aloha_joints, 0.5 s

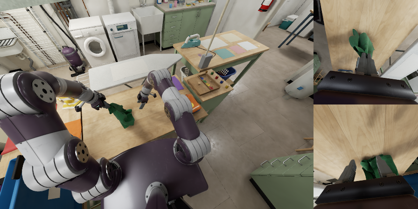R joints -8 62 9 74 40 41 -117, 529 -28 893, -5 42 -91, -100 -5 3, 60. L joints 7 15 15 109 26 35 -105, 452 178 1082, 17 -24 -96, 96 24 11, 3. Torso joints 783. Base. Camera 11 -20 1646, 53 -16 -83, -29 -96 0
[0.118, 0.266, 0.256, 1.911, 0.460, 0.610, -1.830, 0.04, -0.139, 1.078, 0.162, 1.300, 0.697, 0.721, -2.034, 0.64, 0.783, 0.000, 0.000, 0.000]

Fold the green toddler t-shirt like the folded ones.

[0.119, 0.266, 0.256, 1.910, 0.460, 0.611, -1.831, 0.02, -0.232, 1.096, 0.136, 1.286, 0.615, 0.641, -1.778, 0.55, 0.783, 0.000, 0.000, 0.000]
